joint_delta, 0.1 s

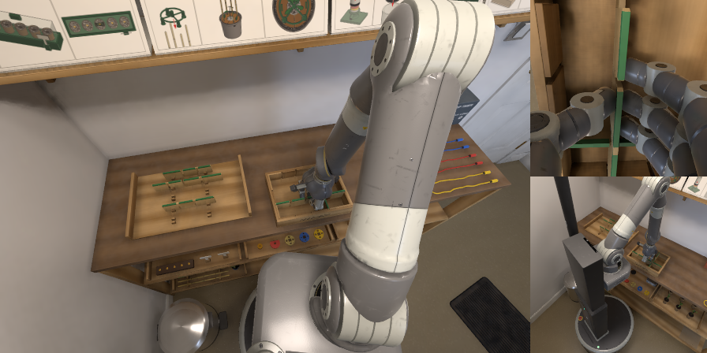R joints 1 33 3 136 2 6 -21, 443 24 65, 9 4 -99, 95 31 10, 0, tips 0 -13 175, 30 10 178, 0 9 178, -30 9 177. Torso joints 891. Base. Head 5 58. Camera 9 163 885, 53 5 -85, 9 -100 0

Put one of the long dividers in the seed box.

R501506501501502492501500t500524488i500486494m500487495r500487494 B500500500 E501500
